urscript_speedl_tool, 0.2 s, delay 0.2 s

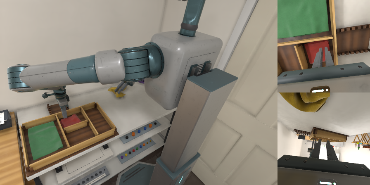R -94 745 1086, -53 41 -74, 81 0 -59, 22. L -429 796 797, 0 100 1, -60 -1 80, 11. Base. Camera 855, 7 56 83, 99 -12 0

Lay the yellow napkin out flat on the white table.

speedl(in_tool([0.000, 0.000, 0.000, 0.00, 0.00, 0.00]), a=5) # right
rq_move(211) # right
speedl(in_tool([-0.072, -0.024, -0.048, 0.04, -0.01, -0.01]), a=5) # left
rq_move(224) # left
set_base([0.000, 0.000, 0.00])
